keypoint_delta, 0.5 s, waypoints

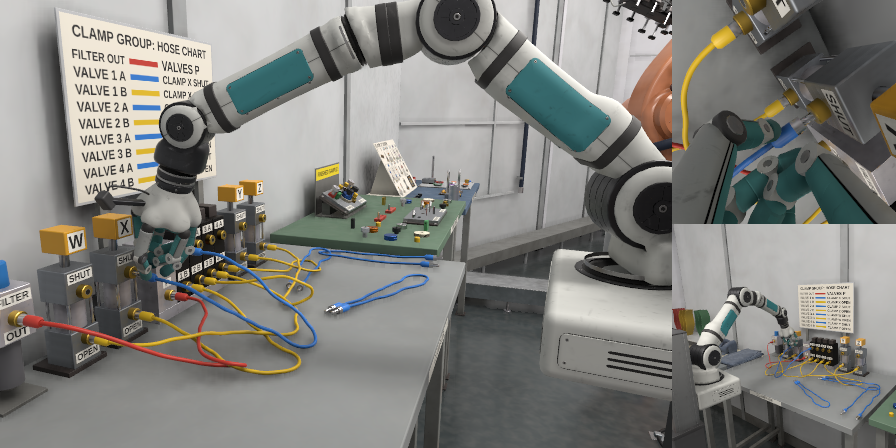R -300 257 808, -32 94 12, 27 -3 96, 26, tips 0 -18 146, -20 6 93, 15 21 146, -11 15 147, 12 4 124. Base. Camera 393, 0 22 98, 100 -1 0

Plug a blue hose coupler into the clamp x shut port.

R528510493478491500468485511t500500500i500500500m500500500r500500500l500500500 B500500500
